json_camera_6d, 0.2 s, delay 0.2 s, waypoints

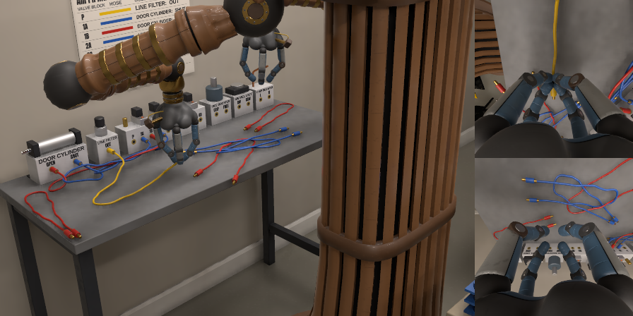R 81 -274 2008, -4 88 47, -100 -5 2, 33, tips 0 -26 179, 26 0 179, 0 26 179, -26 0 179. L -178 -2 1802, 4 91 40, -99 10 -12, 2, tips 0 9 180, 12 -3 180, 2 -12 174, -12 1 174. Base. Camera 766, -4 -92 -40
{"right": {"position": [0.081, -0.274, 2.008], "rotation": [-0.043, 0.464, -0.885, -0.998, -0.052, 0.021], "gripper": 0.033, "thumb": [0.000, -0.026, 0.179], "index": [0.026, 0.000, 0.179], "middle": [0.000, 0.026, 0.179], "ring": [-0.026, 0.000, 0.179]}, "left": {"position": [-0.178, -0.002, 1.802], "rotation": [0.154, 0.392, -0.907, -0.987, 0.102, -0.124], "gripper": 0.002, "thumb": [0.000, 0.009, 0.180], "index": [0.012, -0.003, 0.180], "middle": [0.002, -0.012, 0.174], "ring": [-0.012, 0.001, 0.174]}, "base": [0.000, 0.000, 0.000]}

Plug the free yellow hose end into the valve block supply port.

{"right": {"position": [0.080, -0.274, 2.008], "rotation": [-0.042, 0.465, -0.884, -0.998, -0.051, 0.021], "gripper": 0.033, "thumb": [0.000, -0.026, 0.179], "index": [0.027, 0.000, 0.179], "middle": [0.000, 0.027, 0.179], "ring": [-0.026, 0.000, 0.179]}, "left": {"position": [-0.193, -0.012, 1.814], "rotation": [0.415, 0.415, -0.810, -0.906, 0.266, -0.329], "gripper": 0.000, "thumb": [0.000, -0.005, 0.170], "index": [-0.010, 0.000, 0.166], "middle": [0.000, -0.003, 0.169], "ring": [-0.004, 0.000, 0.169]}, "base": [0.000, 0.000, -0.001]}
